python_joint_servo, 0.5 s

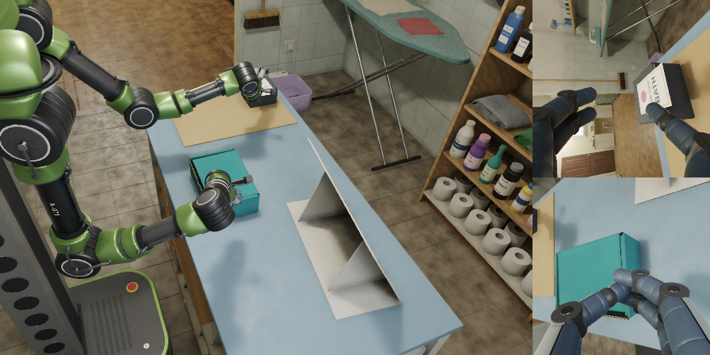R joints 18 -6 126 75 -94 94, 485 -160 162, 47 44 -76, 0 -87 -50, 0, tips 0 2 141, 12 0 144, -12 0 144. L joints -4 32 74 -27 -84 50, 779 334 174, 63 73 -26, -17 -20 -97, 51, tips 0 35 145, 12 -34 147, -12 -34 147. Torso joints 619. Base. Camera 190 -946 1025, 32 65 -69, 92 -40 6
right.servo_j([0.320, -0.113, 2.194, 1.307, -1.645, 1.638])
right.gripper.move(0.000)
right.move_thumb(0.000, 0.002, 0.141)
right.move_index(0.012, 0.000, 0.144)
right.move_middle(-0.012, 0.000, 0.144)
left.servo_j([-0.064, 0.555, 1.299, -0.479, -1.466, 0.880])
left.gripper.move(0.051)
left.move_thumb(0.000, 0.035, 0.145)
left.move_index(0.012, -0.034, 0.147)
left.move_middle(-0.012, -0.034, 0.147)
torso.move(0.619)
base.move(0.000, 0.000, 0.000)

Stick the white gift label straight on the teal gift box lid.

right.servo_j([0.320, -0.114, 2.193, 1.307, -1.643, 1.637])
right.move_thumb(0.000, 0.021, 0.128)
right.move_index(0.012, -0.017, 0.134)
right.move_middle(-0.012, -0.017, 0.134)
left.servo_j([-0.043, 0.582, 1.090, -0.490, -1.297, 0.951])
left.gripper.move(0.042)
left.move_thumb(0.000, 0.030, 0.145)
left.move_index(0.012, -0.029, 0.146)
left.move_middle(-0.012, -0.029, 0.146)
